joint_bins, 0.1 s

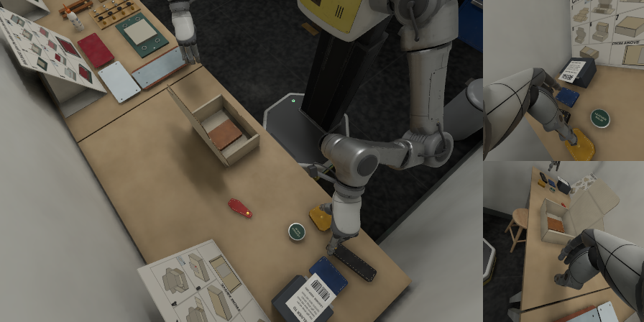R joints 21 78 -32 138 74 -53 1, 472 -269 943, 0 0 -100, 53 85 0, 31, tips 15 27 134, 25 74 136, 7 74 135, -11 74 131. L joints 11 43 -7 121 10 -103 77, 557 478 931, 14 -3 -99, -55 -83 -5, 72, tips 9 10 133, 16 -111 135, 7 -47 80, -11 -43 72. Torso joints 740. Base. Camera 775 445 1654, -21 -34 -91, -78 62 -5

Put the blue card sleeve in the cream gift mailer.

128 128 128 128 128 128 128 76 128 128 128 128 128 128 128 128 128 128 128 128 130 127 131 122 125 125 135 179 128 128 128 128 128 128 128 128 128 128 128 128 128 128 128 128
